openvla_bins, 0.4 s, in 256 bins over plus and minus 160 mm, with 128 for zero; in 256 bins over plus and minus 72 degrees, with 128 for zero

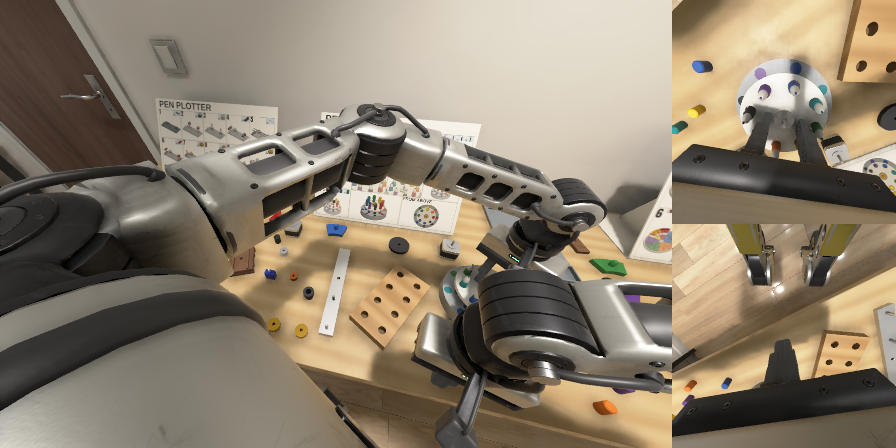R 151 221 323, 0 71 71, -90 -31 31, 0. L 317 123 457, 0 71 71, -56 -58 58, 35. Base. Head 40 45. Camera 1269, 0 -71 -71

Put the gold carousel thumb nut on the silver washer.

128 128 128 128 128 128 1 89 97 109 128 121 120 81 128 128 128 128 128
